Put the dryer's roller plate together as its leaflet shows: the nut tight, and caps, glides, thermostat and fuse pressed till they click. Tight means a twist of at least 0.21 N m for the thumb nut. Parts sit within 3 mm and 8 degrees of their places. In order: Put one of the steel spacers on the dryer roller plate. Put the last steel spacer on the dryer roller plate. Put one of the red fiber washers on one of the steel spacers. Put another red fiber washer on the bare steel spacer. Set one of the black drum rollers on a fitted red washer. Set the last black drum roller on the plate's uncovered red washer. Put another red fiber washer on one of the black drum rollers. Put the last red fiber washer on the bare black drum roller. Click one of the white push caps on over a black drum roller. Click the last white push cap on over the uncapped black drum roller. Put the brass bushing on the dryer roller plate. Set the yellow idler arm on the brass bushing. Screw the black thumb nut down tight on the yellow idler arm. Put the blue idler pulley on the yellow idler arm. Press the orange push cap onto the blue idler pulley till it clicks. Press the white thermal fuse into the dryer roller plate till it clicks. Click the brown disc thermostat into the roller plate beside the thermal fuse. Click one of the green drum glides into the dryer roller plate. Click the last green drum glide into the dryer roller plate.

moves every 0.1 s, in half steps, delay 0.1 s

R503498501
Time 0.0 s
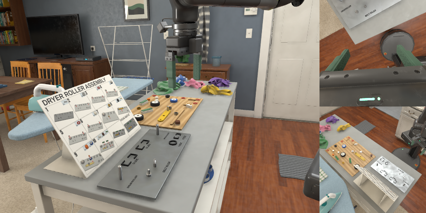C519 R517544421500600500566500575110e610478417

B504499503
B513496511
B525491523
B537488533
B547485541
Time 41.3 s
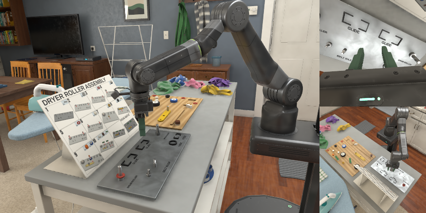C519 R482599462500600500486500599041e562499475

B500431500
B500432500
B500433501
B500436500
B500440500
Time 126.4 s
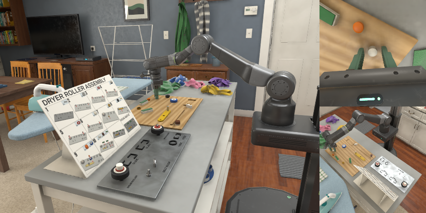C519 R491619634500600500486500599040e556530575

hold
hold
hold
hold
hold
hold
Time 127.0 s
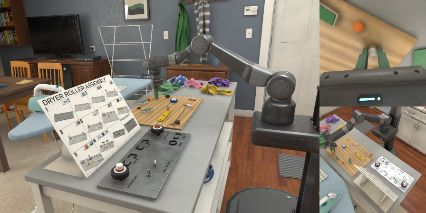C519 R491619634500600500486500599021e557530575

hold
hold
hold
R502498496
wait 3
R502470498
R501440494
R502416482
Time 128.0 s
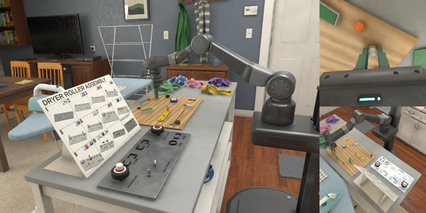C519 R491617633500600500486500599021e557529575

R503414466
R502434436
R502464407500500500500
R502484391
R504494389
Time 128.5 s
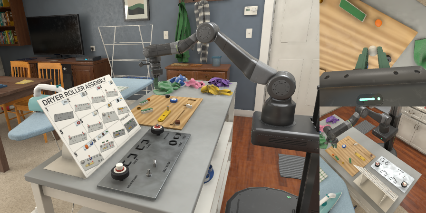C519 R491599620500600500486500599021e562514565

R506500389
R504500389
R504500389
R504500391
R504498391
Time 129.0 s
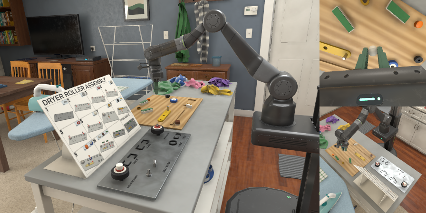C519 R492599589500600501486499599021e566501548

R504496391
R504498391
R506498393
R506498393
R504498391
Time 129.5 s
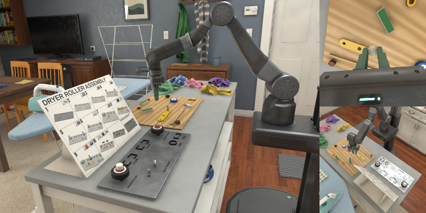C519 R493599559500600501486499599021e569495533

R502500391
R502498391
R502496393
R504496393
R504498391
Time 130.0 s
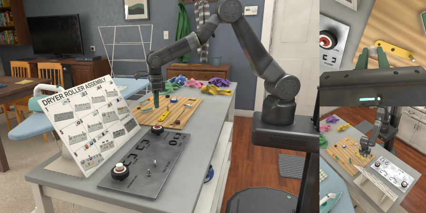C519 R493599529500600501486499599021e572492519

R504498391
R505502397
R504506409
R502522440
R503532470
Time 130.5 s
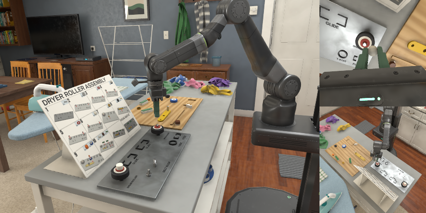C519 R494600500500600501486499599021e573494505

R503524490
hold
hold
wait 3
R502498504
hold
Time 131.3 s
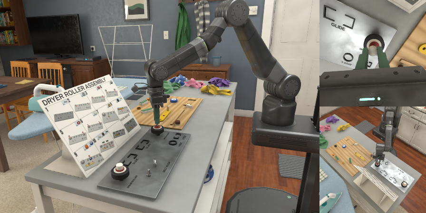C519 R494605496500600500486500599021e571496503

hold
hold
R502500502
R502504504
R503508506
R502510504
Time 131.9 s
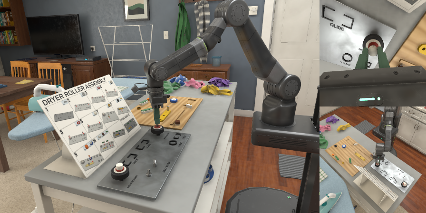C519 R494605496500600500486500599021e571496503

R502510502
R502508502
R502508502
R502510502
R502510502
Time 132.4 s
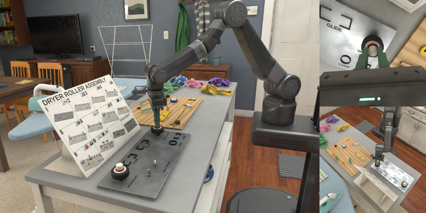C519 R494608497500600500486500599021e570497503

R502510502
R502514502
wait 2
R500508502
R500504502500500500515
R500502502
hold
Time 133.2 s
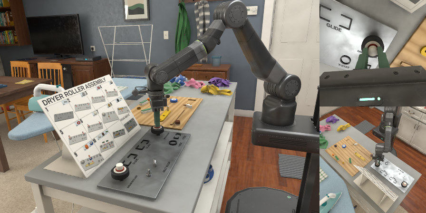C519 R494609497500600500486500599021e569497503

hold
hold
hold
hold
R499468508
R496442522500500500506
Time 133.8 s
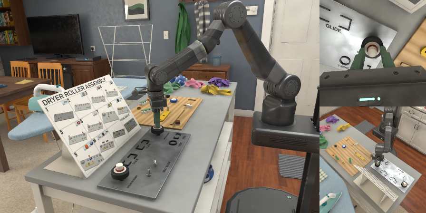C519 R494609497500600500486500599036e569497503

R489448553
R479470580
R471488595
R471498599
R473500599
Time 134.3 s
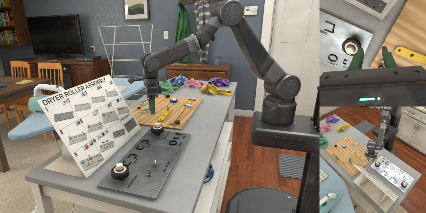C519 R488599516500600500486500599042e569496512

R473498597
R473496597
R473496597
R473498597
R473498597
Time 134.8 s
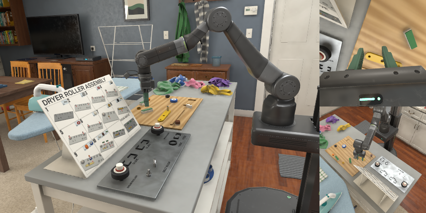C519 R479599543500600500486500599042e562501524

R473500599
R471500599
R471498599
R471500597
R472512591
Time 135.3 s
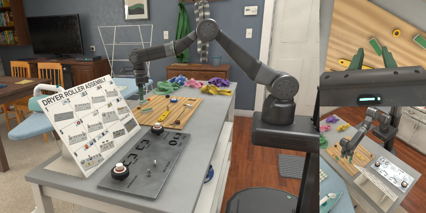C519 R471599570500600500486500599042e555511538

R477526580
R487542553
R494550525
R499532508
R500508502
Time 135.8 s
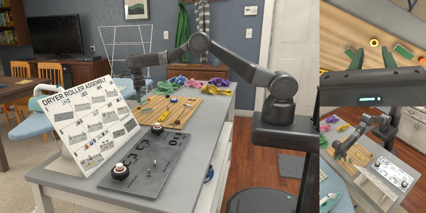C519 R466609585500600500486500599042e548525548

hold
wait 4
R502500498
hold
hold
hold
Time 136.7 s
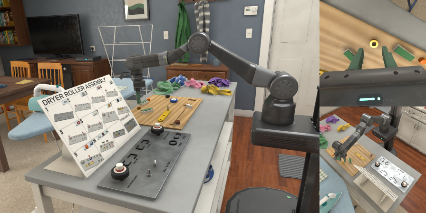C519 R466610585500600500486500599042e547526548

R500516502
R501532506
R501538506
R500532502
R502524500
